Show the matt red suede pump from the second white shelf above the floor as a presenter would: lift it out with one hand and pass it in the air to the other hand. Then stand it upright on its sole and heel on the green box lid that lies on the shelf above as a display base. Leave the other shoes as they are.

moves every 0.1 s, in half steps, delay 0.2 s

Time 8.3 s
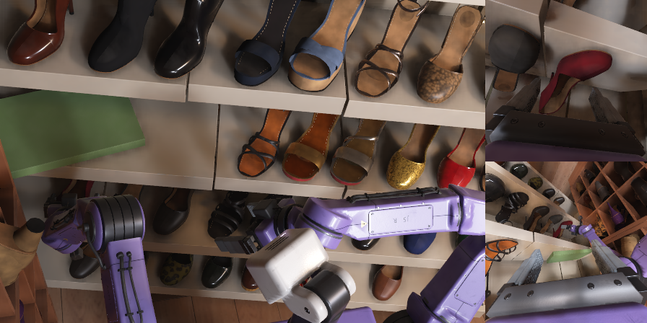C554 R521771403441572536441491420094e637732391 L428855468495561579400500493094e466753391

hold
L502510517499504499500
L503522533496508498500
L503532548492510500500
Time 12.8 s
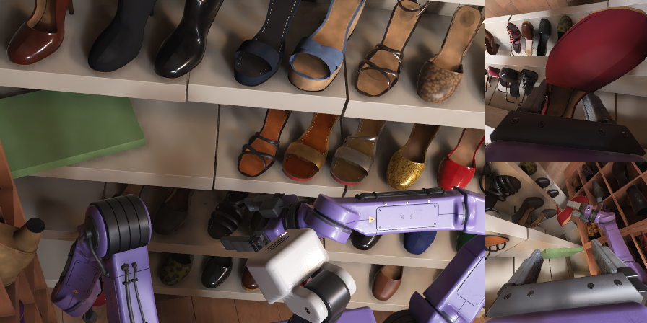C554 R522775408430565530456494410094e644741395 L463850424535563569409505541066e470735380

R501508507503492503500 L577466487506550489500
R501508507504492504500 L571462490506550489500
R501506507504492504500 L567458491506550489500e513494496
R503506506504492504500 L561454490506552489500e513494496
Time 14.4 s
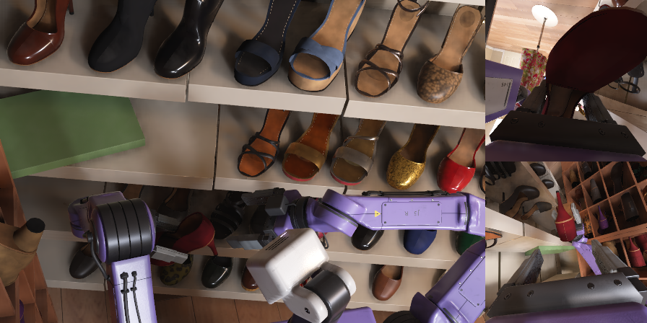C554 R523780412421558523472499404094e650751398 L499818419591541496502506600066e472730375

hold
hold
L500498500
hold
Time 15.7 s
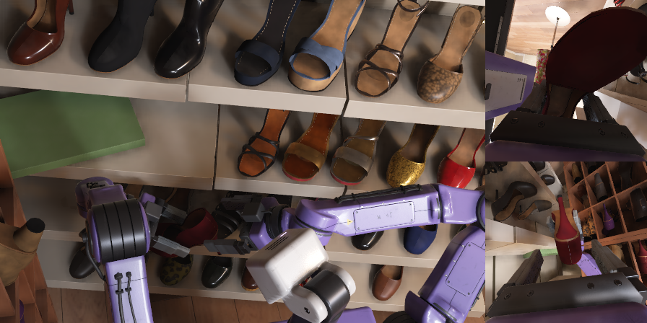C554 R511789414421556527468501405094e637745404 L501813419591538483517504598066e471730375

R455530513
R473520508
R488510505
hold
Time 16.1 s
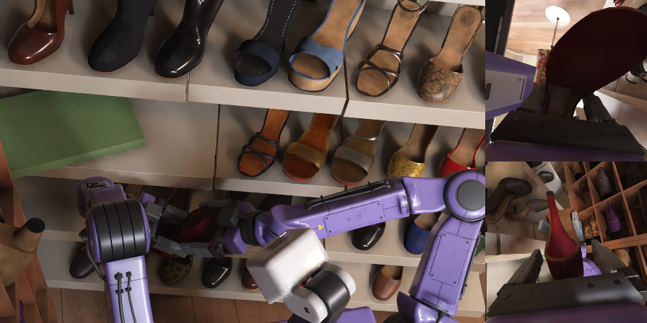C554 R500796416421555528466500406094e624745411 L501813419591538483517504598066e471730375

R499500501
R499500501500502500460
R500500500500502500460
R500500500500500500460
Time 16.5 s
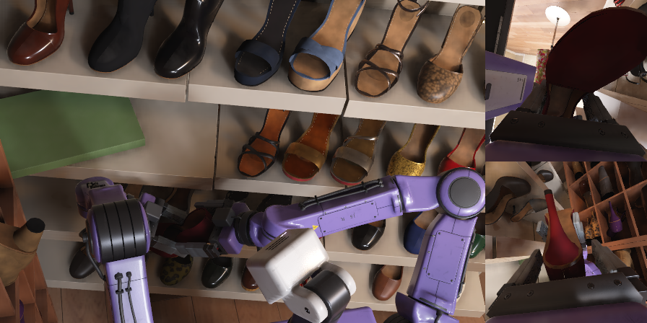C554 R499798417421555528466500406094e623745412 L501813419591538483517504598066e471730375

R500500497500500500460
R500500497500500500490
R500500497500500500490
R499500499500500500490
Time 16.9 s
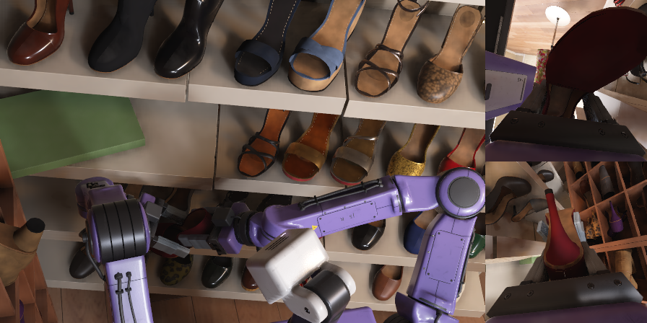C554 R499798417421555529466500406056e622745412 L501813419591538483517504598066e471730375

hold
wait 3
L501500501499500499528
hold
hold
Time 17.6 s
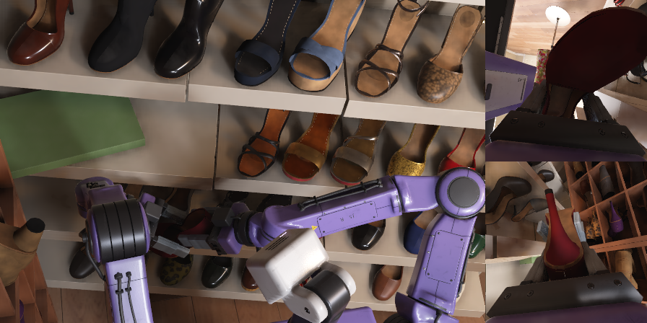C554 R499798417422555529465501406056e622745412 L501813419591538483517503598066e471730375

hold
L484494501
L457482506
L423480513501498507500e471500491
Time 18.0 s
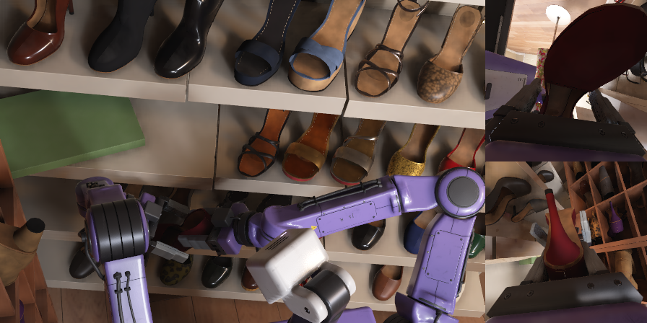C554 R499798417422555529465500406056e622745412 L501813419591537482517504598094e471731375

R500498500 L398488519505496517500e476502494
L389508520507494529500e493502501
L393528518508492539500e511504509
L398544519508492544500e526506514
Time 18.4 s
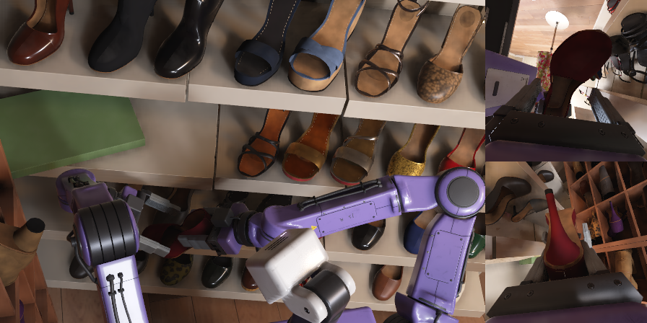C554 R499798417422555529465500406056e622745412 L489810421589542484516503599094e467731374

L403552518509490549500e536508519
L411548515509492546500e536510519
L427540512508492539500e532508517
L449528509506496527500e523508514
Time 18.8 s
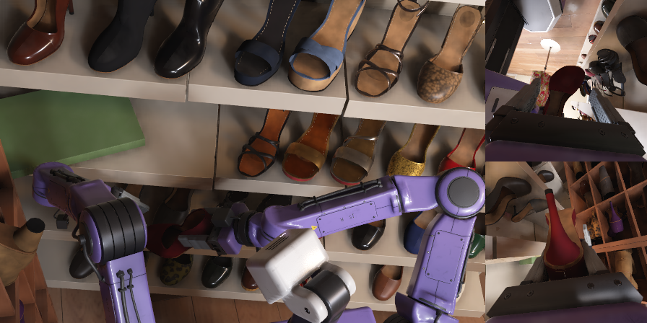C554 R499798417422555529465500406056e622745412 L472817425577563491510502599094e469732376

L470516505
hold
hold
hold
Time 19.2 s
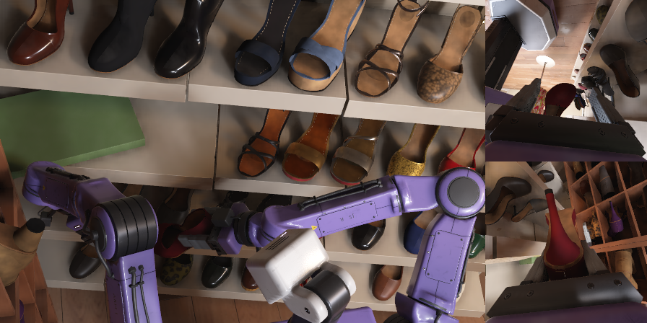C554 R499798417422555529465500406056e622745412 L464821426568573495507500600094e473733378

hold
R505470493503502506500e513500496
R506440486505504512500
R508400476509506522500
R506376468511510528500 L501500499
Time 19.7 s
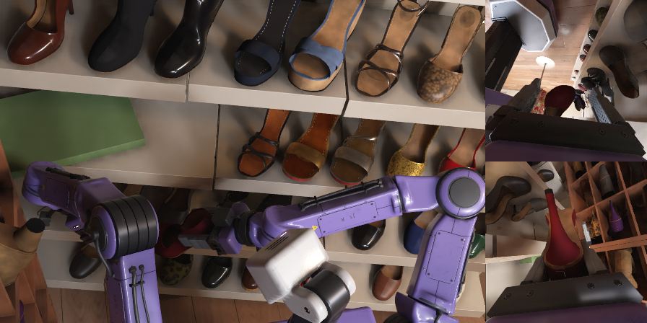C554 R499796417421554530465500406056e622745412 L463822426567574495508500600094e473733378

R494362457515512535500
R480360454515514538500e491468478
R456372469515516538500e462470488
R439388495514516533500e441474497
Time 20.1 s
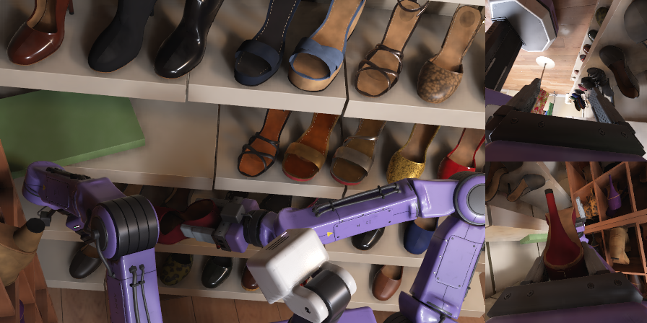C554 R499776412416539538459501409056e627741407 L464822426567574495508500600094e473733378

R427428539510514523500e430486509
R427466574505510514500
R428496600501510504500
R430508611500508500500
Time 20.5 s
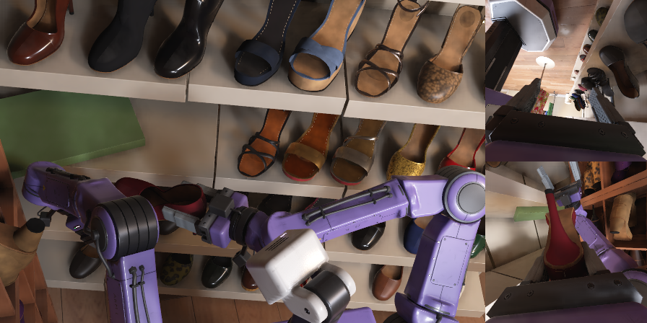C554 R490760412415522547452500413056e619737406 L464822426567574495508500600094e473733378

R430512614500508497500
R430514614500508497500e431528525
R430516614499508499500e428530525
R430516614499510499500e424532520
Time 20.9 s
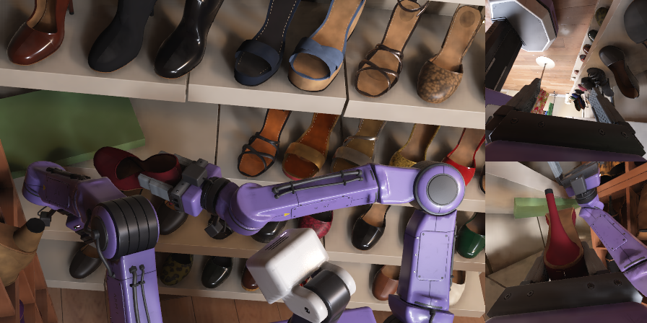C554 R478760429417522551448499415056e608739410 L464822426567574495508500600094e473733378

R432514613499508499500e421532514
R433516608500508497500e420534510
R438516602500508497500
R443516595500508497500
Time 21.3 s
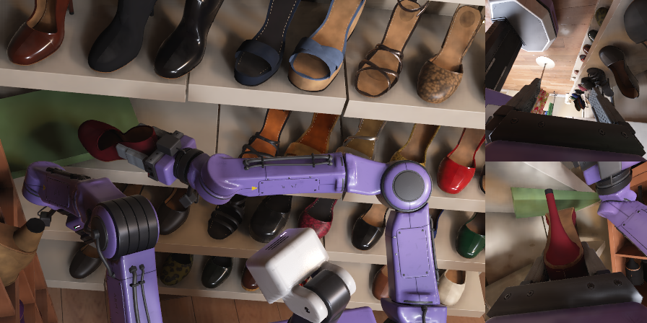C554 R466763448420523555443499418056e595743413 L464822426567574495507500600094e473733378

R449516587
R452514581499506499500
R453514577500506500500
R456514574500506500500
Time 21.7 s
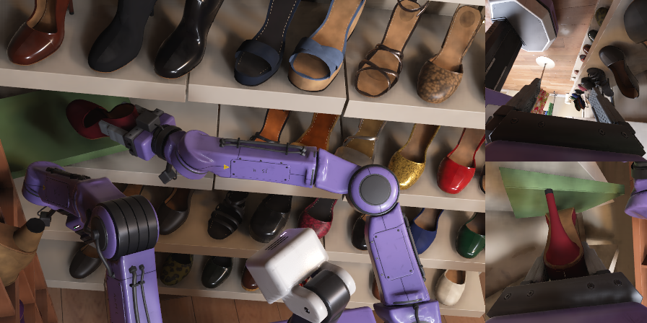C554 R456765463422525558440499420056e582749413 L463822426567574495507500600094e473733378

R463510560500506500500
R474508545
R486504526
hold
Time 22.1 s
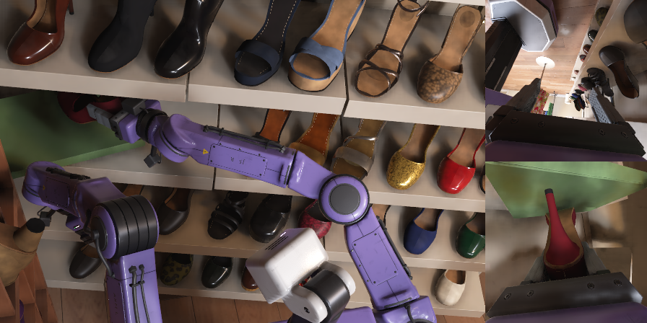C554 R449768475424526560438499422056e570755411 L463822426567574495507500600094e473733378

hold
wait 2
R500500500
R500506500
R500510500
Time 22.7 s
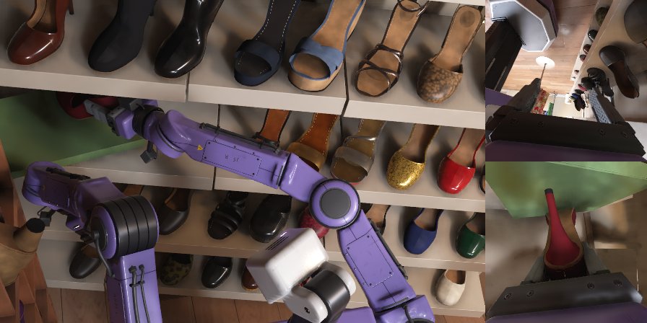C554 R448768477425526561437499422056e566758410 L464822426567574495508500600094e473733378

R500512500
R500512500
R501512499
R501514499
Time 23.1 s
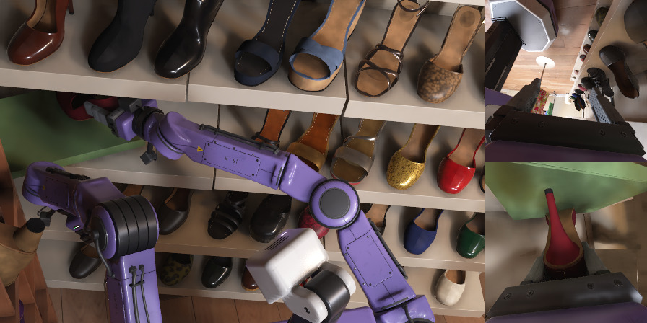C554 R448770477425526561437499422056e566758411 L463822426567574495508500600094e473733378

R501514499
R500516500
R500498500
hold
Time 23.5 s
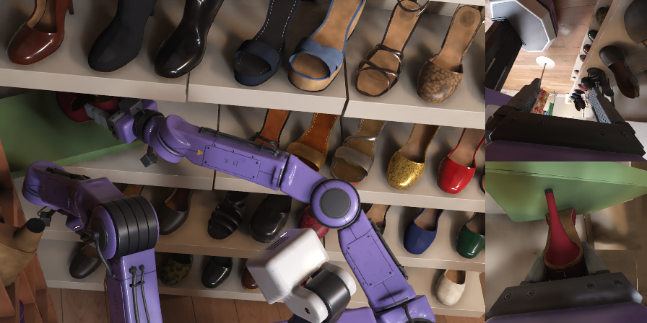C554 R448771477424525561437499422056e567759411 L464822426567574495508500600094e473733378

hold
hold
hold
hold
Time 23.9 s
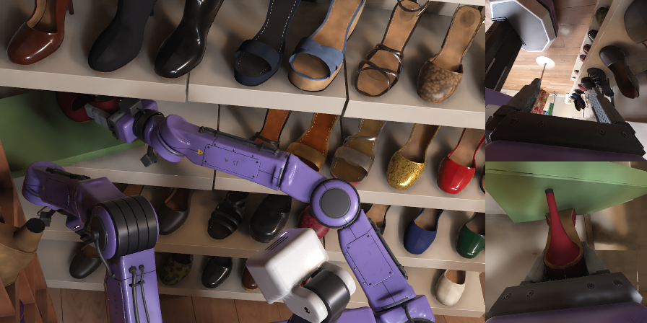C554 R448771477425526561437499422056e567759411 L463822426567574495508500600094e473733378

R500500500500500500532
hold
R500500500
hold
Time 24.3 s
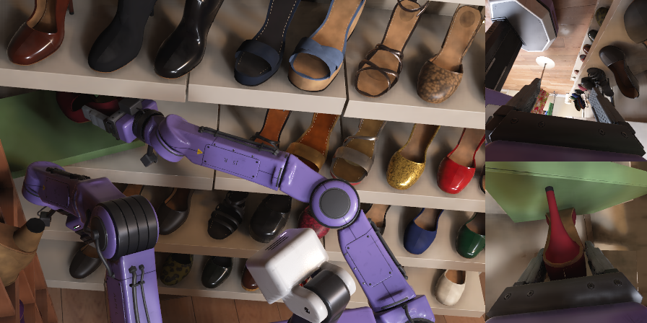C554 R448771477425526561437499422085e567759411 L464822426567574495508500600094e473733378

R507498496
R522496483
R541494468
R561492451
R571490436
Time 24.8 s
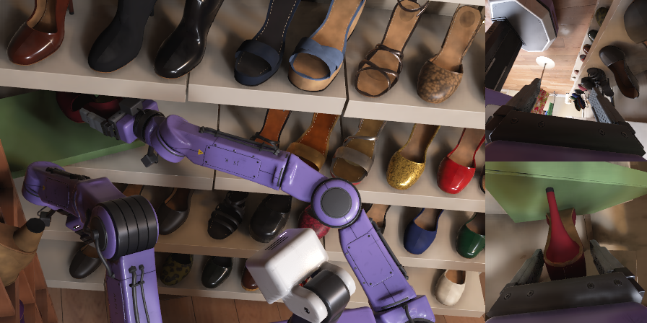C554 R449771476425526561437499422088e568758411 L463822426567574495508500600094e473733378

R569490419
R560492403e577454498
R547494388e559458490
R534496386e543462485
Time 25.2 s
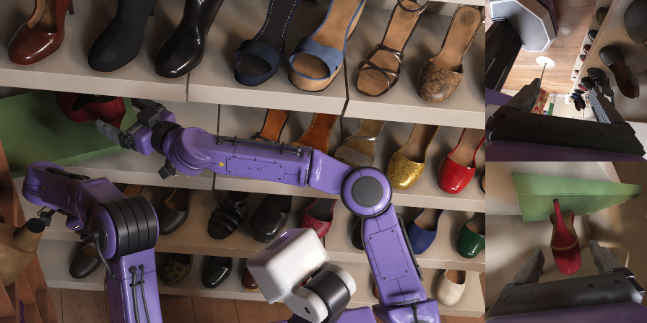C554 R459769467425525561437499422088e582749413 L464822426567574495508500600094e473733378

R525496399
R515498424
R509500457
hold
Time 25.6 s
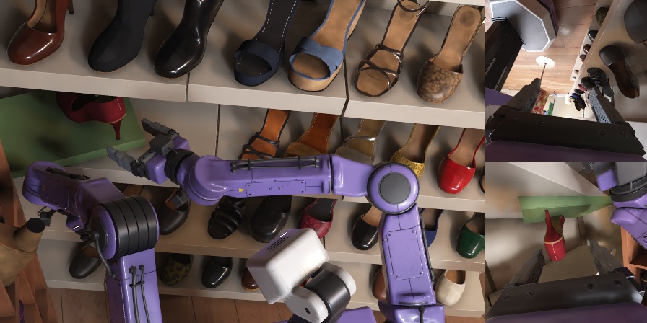C554 R466769449425525561437499422088e590743411 L464822426567574495508500600094e473733378

hold
R500500497
hold
hold
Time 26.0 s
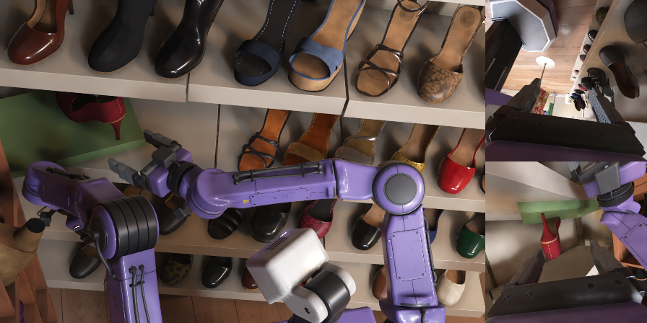C554 R467769444425526561437499422088e591741410 L464822426567574495508500600094e473733378

hold
hold
hold
hold
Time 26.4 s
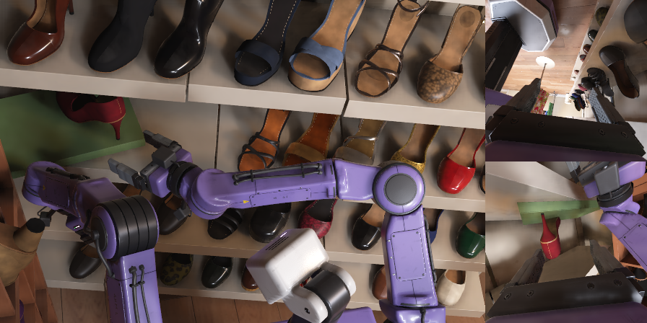C554 R467769444425526561437499422088e591740410 L464822426567574495508500600094e473733378

hold
hold
hold
hold
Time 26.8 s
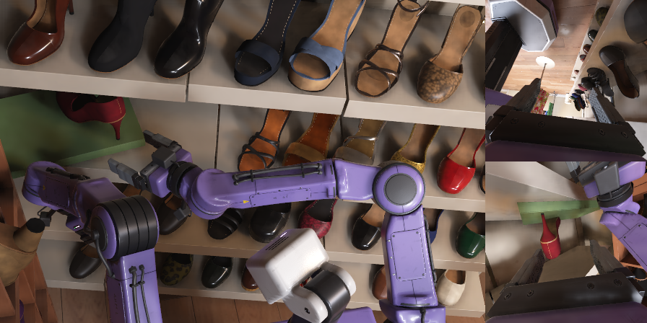C554 R467769444425526561437499422088e591740410 L464822426567574495508500600094e473733378

done
